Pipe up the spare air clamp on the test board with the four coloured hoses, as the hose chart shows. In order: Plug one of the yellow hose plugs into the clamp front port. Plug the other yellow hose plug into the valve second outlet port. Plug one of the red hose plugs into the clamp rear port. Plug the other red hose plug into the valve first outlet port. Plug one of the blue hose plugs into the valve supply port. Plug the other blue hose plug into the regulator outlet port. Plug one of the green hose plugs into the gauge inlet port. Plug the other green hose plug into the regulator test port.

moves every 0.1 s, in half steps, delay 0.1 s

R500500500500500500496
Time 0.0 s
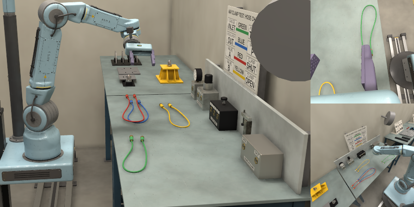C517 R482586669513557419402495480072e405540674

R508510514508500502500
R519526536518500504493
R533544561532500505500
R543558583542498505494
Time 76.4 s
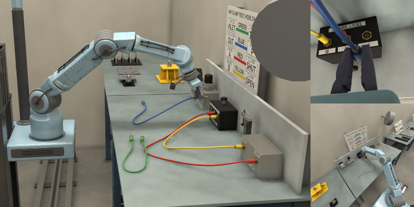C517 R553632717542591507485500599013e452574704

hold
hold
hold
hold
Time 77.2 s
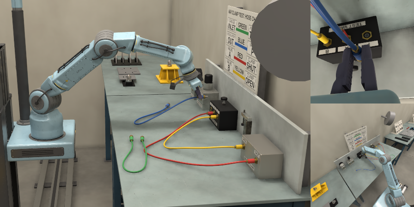C517 R553632717542591506485500599013e452573704

hold
hold
hold
hold
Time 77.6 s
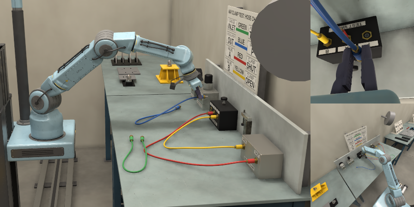C517 R553632717542591506485500599013e452573704

hold
hold
hold
hold
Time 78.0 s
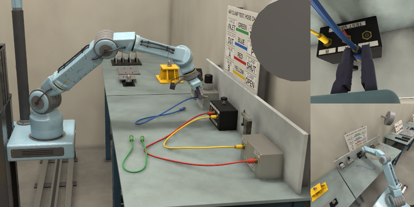C517 R553632717542591506485500599013e452573704

hold
hold
hold
hold
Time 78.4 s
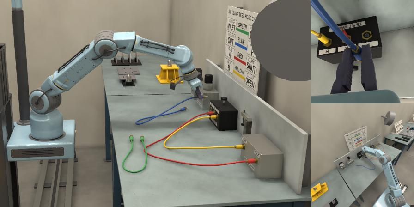C517 R553632717542591506485500599013e452573704

hold
hold
hold
hold
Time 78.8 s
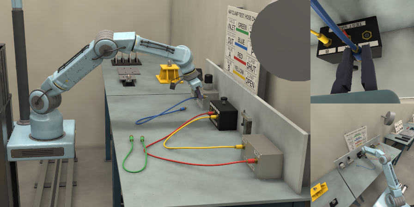C517 R553632717542591506485500599013e452573704

hold
hold
R502528506500500502500
R504556510498500504500
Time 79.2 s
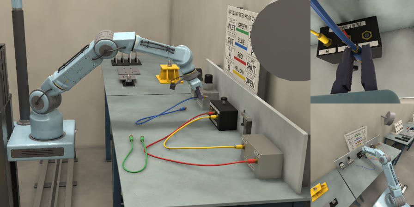C517 R553633717542591506485500599013e452573704

R506570512498500506500
R508562512
R516542510500500504500
R524520508
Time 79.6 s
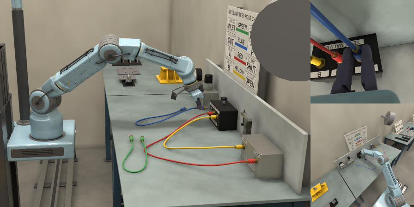C517 R555647719538592506485500599013e456578705

R524506506
R520502504
R512500502
hold
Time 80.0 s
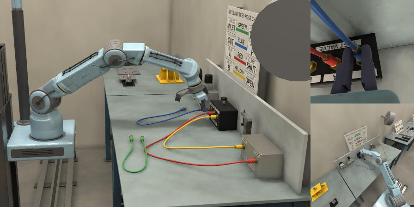C517 R559648721537593506485500599013e461584707

hold
hold
hold
R510500500
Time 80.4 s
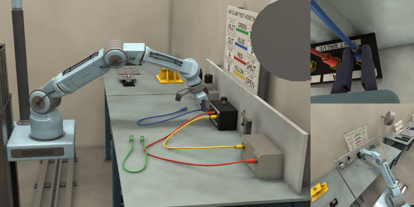C517 R559648721537593506485500599013e461584707

R516500502
R518500502
R518500502
R522500502
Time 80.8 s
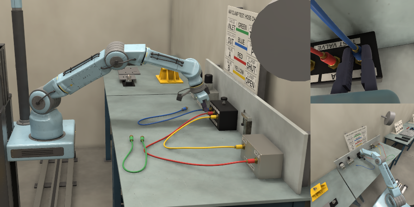C517 R561648721536593506485500599013e463586708

R522500502
hold
hold
hold
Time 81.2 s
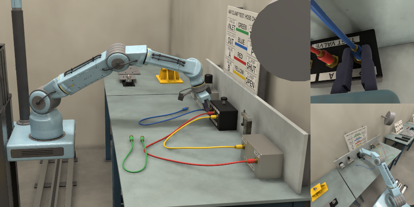C517 R562648721536593506485500599013e464588709

hold
R506500500
R500500500
R498500500
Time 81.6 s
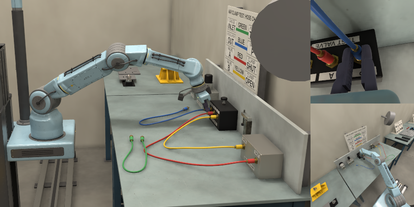C517 R562648721537593506485500599013e464588709

hold
R498500500
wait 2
R498500502500500500513
hold
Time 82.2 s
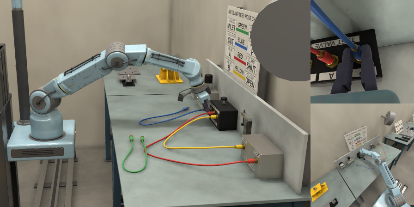C517 R562648721538592506485500599013e463587708

R500500502
hold
R500500502
hold
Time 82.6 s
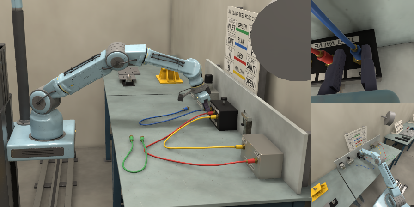C517 R562648721538592506485500599026e463587708

hold
hold
R490472498
R480444500500498500500
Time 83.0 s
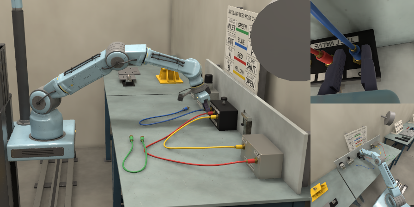C517 R562648721538593506485500599026e463587708

R466430511500488498500
R456442525500476500500
R445462543500464500500
R439488559502452500500e462464475
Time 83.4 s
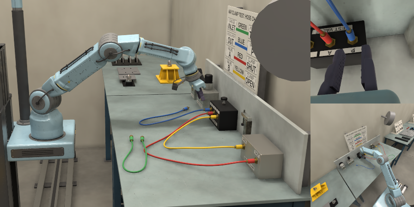C517 R554634725537592511472500596026e456577707

R439504565502446500500e469476471
R439510567502446498500e476482476
R437524569502450498500e482488482
R439540565502456500500e490496484
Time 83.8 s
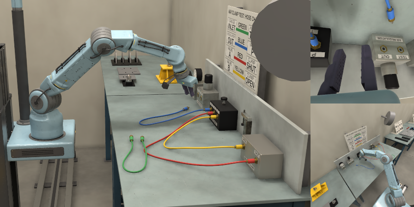C517 R538636742531591526434500575026e448570702

R453544549500470500500e498502490
R471536531500484500500
R486522514
hold
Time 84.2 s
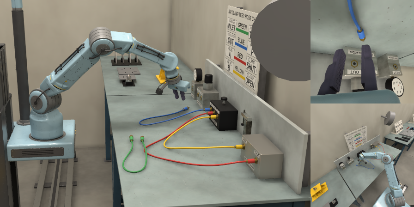C517 R531644749526591531423501564026e447570700

hold
R500500500
R502504502
R512518516
R524534528500502500500
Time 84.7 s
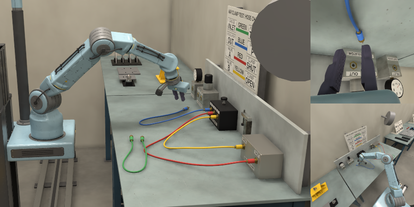C517 R532645750526591531423500564026e449572701

R531542535500504500500
R527544532
R520540526
R512534514
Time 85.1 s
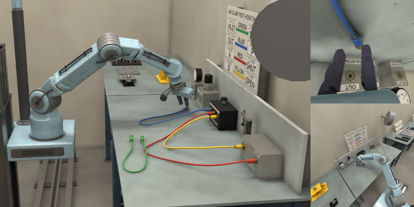C517 R537654757526591531425500566026e455577705

R508526508
R506524508
R504516506
hold
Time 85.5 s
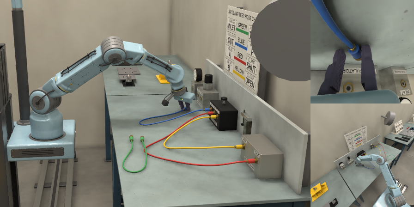C517 R539660759527591530425500566026e459581708

hold
R502502498500500500473
R504502496
hold
hold
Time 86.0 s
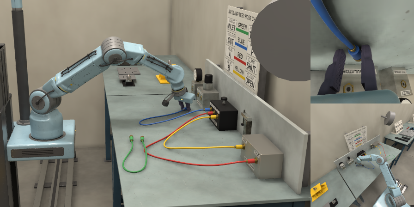C517 R539660759527591531425500566026e459581708

hold
hold
hold
hold
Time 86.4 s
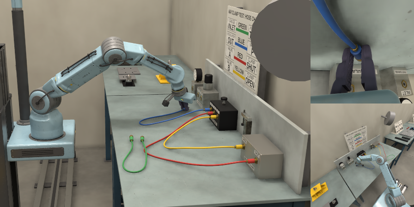C517 R539660758527591531425500566013e459581707

R500470498500502500500
R498436496500506500500
R496410494500508500500
R498406494500512500500
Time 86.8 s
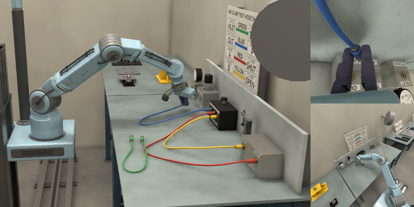C517 R539648757528591529427500569013e455576708

R504416500502524500500
R512430506502538498500
R520460510500544498500
R524482512500550498500
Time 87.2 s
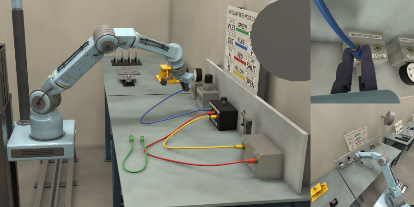C517 R540634758534591524443500582013e450570713

R524496514500550500500
R520496512500546500500
R516496510498538498500e507504538
R512498508498526498500e504504526
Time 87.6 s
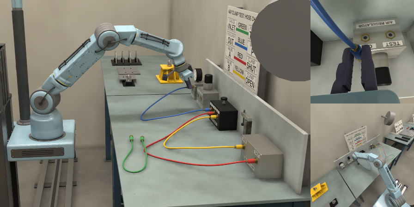C517 R545632761540591511476500597013e450569724

R506500502500514500500
R502500500
hold
hold
hold
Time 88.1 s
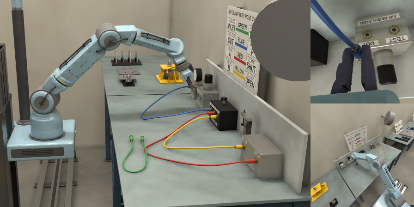C517 R546632761541591507485500599013e451569728

hold
R502522504
R502544510500500504500
R504556512
R506552510498500504500
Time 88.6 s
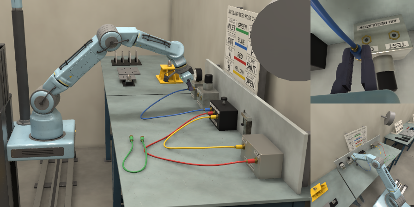C517 R547637762540591507484500599013e453571729

R510546510498500504500
R518536512
R520520508500500502500
R520506504
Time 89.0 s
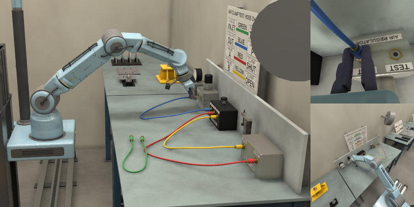C517 R549647765538592506484500599013e458577731

R516500502
R514500502
R510500502
hold
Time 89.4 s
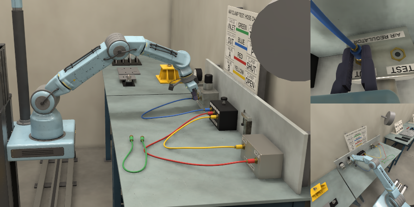C517 R553648765537593506484500599013e461581732

hold
hold
R508500502
R512500504
R516502504
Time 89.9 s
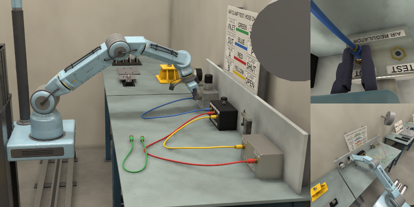C517 R554648765537593506485500599013e461581733

R518500504
R520502504
R522502504
R516500504
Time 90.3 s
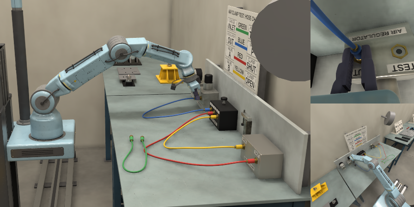C517 R556648766536593505485500599013e463584734

hold
hold
hold
R506500502
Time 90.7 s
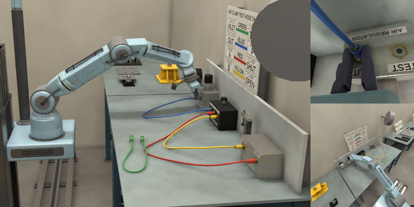C517 R556648766536593505485500599013e463585734

R498502500
R496500500
hold
hold
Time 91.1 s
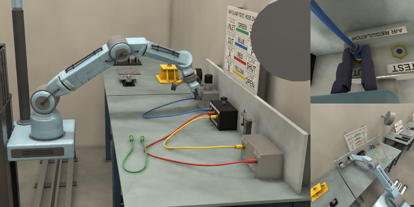C517 R556648766538592506484500599013e462583733

R498500502500500500513
R498500504
hold
hold
hold
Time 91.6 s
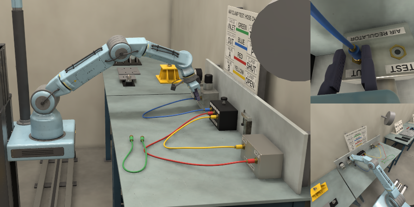C517 R555648766538592506484500599026e462583734

hold
hold
R492472500
R482446494
R470434479500494500500
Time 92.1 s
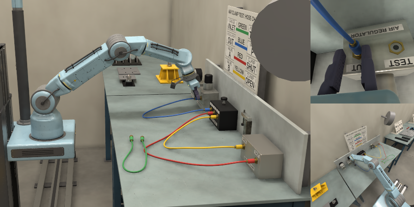C517 R554644766538592506484500599026e461582733

R459442459500486500500
R451458435500478500500
R445478415502470500500e450454411
R440494399502464500500e446460395
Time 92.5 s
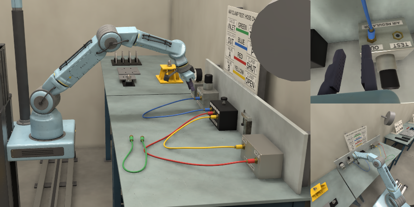C517 R545633755537592510472500596026e452570725

R436500391500462500500
R436504395500460500500
R438502393502460500500
R438502391502460500500
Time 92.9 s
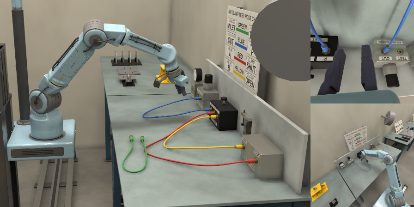C517 R530633729533592523442501582026e437562698

R438504393502462500500
R436504391502462500500
R438502393502462500500e449516415
R438502393502460500500
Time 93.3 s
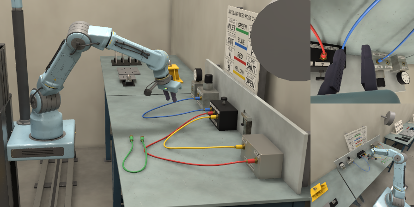C517 R518633708527591531424501565026e428563684

R436504389502460502500
R436504391502460502500
R438504395502462500500
R438502393502462500500
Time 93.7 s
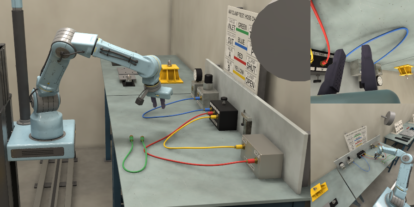C517 R502634681515591539407500536026e415569665

R436502389502460500500
R438506389502460502500
R438510393502462502500
R442524401502466502500e483540458
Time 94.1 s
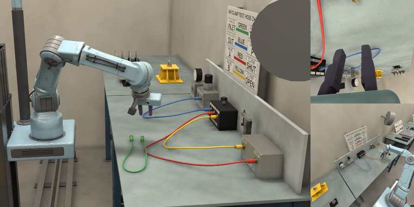C517 R488635656503590543400500506026e409575655

R451536415500470502500
R467540439500476500500
R479536462500486500500
R490522482500494502500
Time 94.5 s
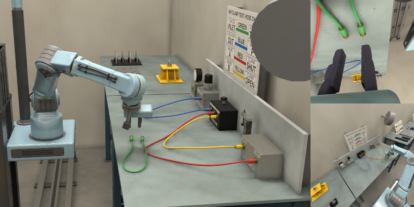C517 R481642643496590543401501490026e407581649

R498508496
hold
hold
R498516522502502500500
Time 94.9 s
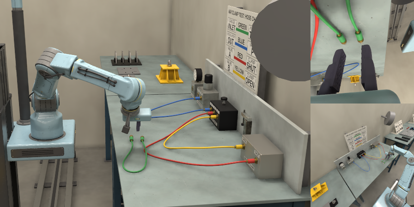C517 R480644642495590543401500488026e407583648

R497534544506504500500
R497542550508504500500
R497544548506504500500
R497540536
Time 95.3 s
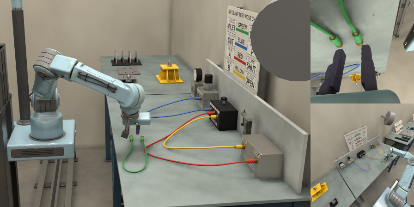C517 R479651650496588547400500491026e406584647

R498534522502502500500
R500532514
R500526512e500516490
R498514508
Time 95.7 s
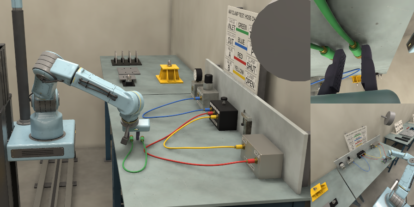C517 R479659655496588548400500492026e405586645

R500504500
hold
hold
R502502500500500500474
R504502500
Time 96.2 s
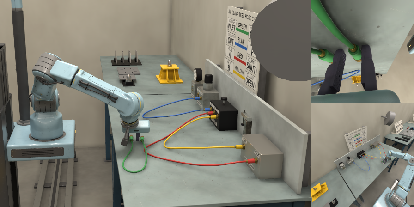C517 R479659656496587548400500492026e405587644

hold
hold
hold
hold
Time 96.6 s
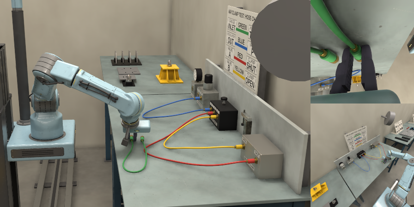C517 R479659656496587548400500492014e405587644

R500472508
R500440518
R501420532498502500500
R501420544500504500500
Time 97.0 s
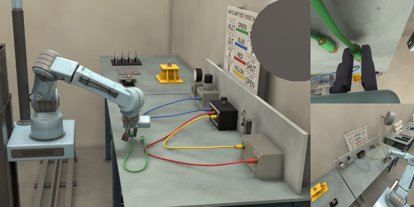C517 R479651659497588548400500492013e404580649

R499426564500504500500
R499440578500506500500
R500458590500506502500e489456538
R500470600500506500500e493460538
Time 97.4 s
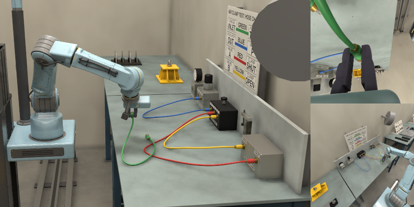C517 R479637671498588548400500495013e402572656

R500482606498506500500e497462540
R498488612498508500500e501462546
R498494612500508500500
R498496612500506500500
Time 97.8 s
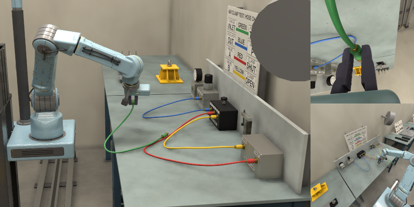C517 R479633695500588547400500500013e401563665

R500498612500506498500
R500498614500508498500
R498496616498508500500
R498496614498506500500
